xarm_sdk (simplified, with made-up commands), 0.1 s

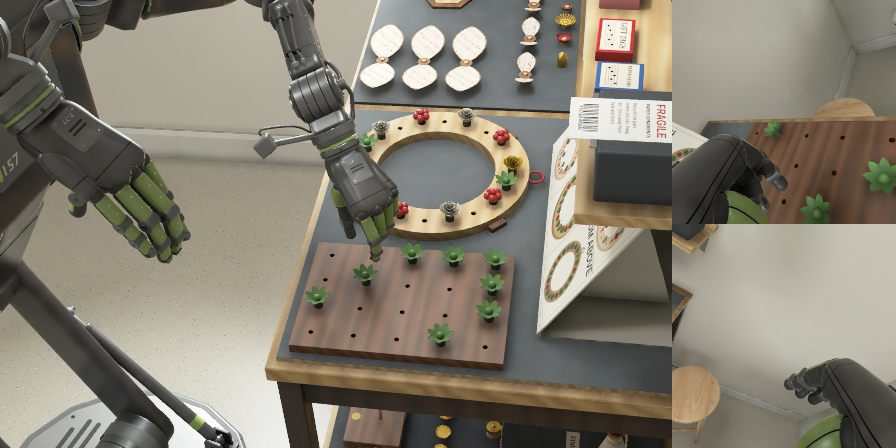R 447 -229 499, 0 0 -100, 100 0 0, 96, tips 15 -12 123, 21 106 124, 4 106 125, -13 107 122, -28 104 102. L 477 190 97, 3 -3 -100, -85 52 -4, 30, tips 15 -16 124, 15 -78 126, 7 -44 74, -10 -40 66, -22 -39 60. Base. Camera 1036 -837 1217, -37 63 -68, 90 43 -9
right.set_servo_cartesian([447.0, -229.1, 498.6, -179.9, 0.0, 90.0])
right.set_gripper_position(850)
right.move_thumb(15.0, -12.0, 123.1)
right.move_index(21.1, 105.6, 124.2)
right.move_middle(4.0, 106.2, 125.3)
right.move_ring(-12.5, 106.7, 121.6)
right.move_little(-28.1, 104.4, 102.2)
left.set_servo_cartesian([476.8, 189.7, 96.9, -177.4, -0.5, -121.3])
left.set_gripper_position(269)
left.move_thumb(15.2, -15.7, 124.0)
left.move_index(14.9, -78.2, 125.5)
left.move_middle(6.6, -43.8, 73.9)
left.move_ring(-10.1, -40.2, 65.9)
left.move_little(-21.7, -38.9, 59.6)
base.move(0.0, 0.0, 0.0)

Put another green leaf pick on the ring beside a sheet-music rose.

right.set_servo_cartesian([446.6, -229.4, 498.8, -179.9, -0.1, 90.0])
left.set_servo_cartesian([482.0, 177.7, 96.8, -177.2, -0.4, -121.3])
left.move_thumb(15.3, -15.2, 123.8)
left.move_index(14.9, -78.4, 124.9)
left.move_middle(6.6, -43.8, 74.0)
left.move_ring(-10.2, -40.2, 65.7)
left.move_little(-21.4, -38.9, 59.7)
base.move(0.1, -0.1, 0.0)
